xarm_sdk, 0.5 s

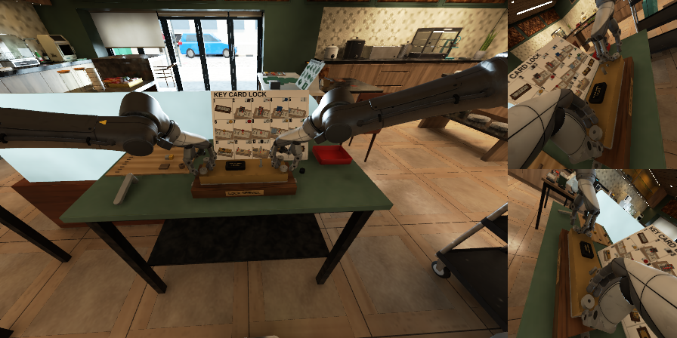R 593 -133 100, -1 -1 -100, 57 82 -1, 33, tips 15 26 134, 26 75 135, 7 75 135, -11 43 71. L 593 140 99, 0 2 -100, -66 75 1, 33, tips 14 -26 134, 25 -75 136, 7 -75 135, -11 -44 71. Base. Camera 141 -4 444, 79 -4 -62, -6 -100 0
right.set_servo_cartesian([593.3, -133.4, 99.9, -179.3, -0.1, 145.3])
right.set_gripper_position(269)
right.move_thumb(14.6, 26.2, 133.8)
right.move_index(25.8, 75.0, 135.1)
right.move_middle(7.0, 75.4, 135.2)
right.move_ring(-10.7, 43.4, 71.1)
left.set_servo_cartesian([592.7, 140.2, 99.1, 179.3, 0.7, -138.8])
left.set_gripper_position(274)
left.move_thumb(14.5, -25.7, 134.1)
left.move_index(25.4, -75.3, 135.7)
left.move_middle(7.1, -75.5, 135.3)
left.move_ring(-10.6, -43.5, 71.0)
base.move(0.0, 0.0, 0.0)

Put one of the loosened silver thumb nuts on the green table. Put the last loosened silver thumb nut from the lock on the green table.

right.set_servo_cartesian([592.1, -133.0, 99.4, -179.7, -0.1, 98.6])
right.set_gripper_position(271)
right.move_thumb(14.4, 26.3, 133.8)
right.move_index(25.8, 74.8, 135.1)
right.move_middle(6.9, 75.6, 134.9)
right.move_ring(-10.8, 43.4, 71.4)
left.set_servo_cartesian([593.5, 138.8, 99.0, 179.6, 0.1, -185.3])
left.move_thumb(14.0, -25.9, 134.1)
left.move_middle(7.1, -75.4, 135.3)
left.move_ring(-10.6, -43.5, 71.4)
